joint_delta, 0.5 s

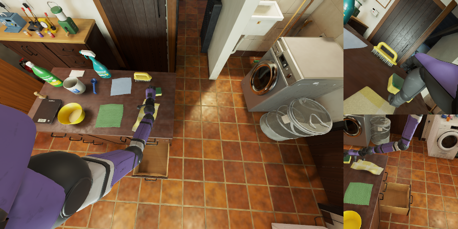R joints -83 3 69 -13 -3 -4, -11 559 647, -6 54 -84, -10 84 54, 80, tips 15 0 122, 21 95 122, 4 95 123, -13 95 120, -28 95 102. Torso joints 589. Base. Camera 197 56 1476, -2 36 -93, 100 6 0

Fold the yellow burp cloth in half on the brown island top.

R514523454500528495499t500500500i500500500m500500500l500500500 B500500500
